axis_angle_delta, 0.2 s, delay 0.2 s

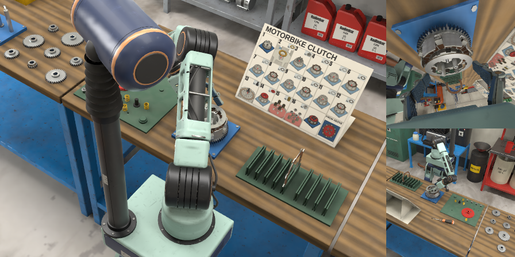R 471 202 980, 0 -71 -71, 100 1 0, 120. Base. Camera -551 -352 2113, 59 36 -72, 56 -83 5

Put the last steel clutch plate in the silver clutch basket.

position: -0.2 0.2 -0.8; gripper: 11.0
base: 0.0 0.0 0.0
